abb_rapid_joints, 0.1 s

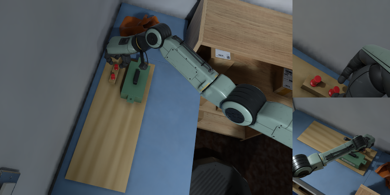R joints -5 58 36 20 -59 -31, 891 153 927, 5 3 -100, 85 52 6, 12, tips 19 34 148, 21 79 150, 8 52 90, -13 48 79. Torso joints 626. Camera 518 455 1684, 21 -36 -91, -65 -74 14
MoveAbsJ [-5.3,58.2,36.4,19.8,-58.8,-31.2], vmax, fine, tool0;
g_MoveTo 12.4;
Set_thumb [19.5,34.2,148.5];
Set_index [20.7,78.8,150.4];
Set_middle [7.8,52.4,89.5];
Set_ring [-13.4,48.4,79.5];
Set_torso [625.7];

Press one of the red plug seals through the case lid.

MoveAbsJ [-5.3,58.3,34.8,20.1,-57.3,-31.8], vmax, fine, tool0;
g_MoveTo 12.8;
Set_thumb [19.6,34.8,148.5];
Set_index [20.6,78.6,150.4];
Set_middle [7.9,52.5,88.9];
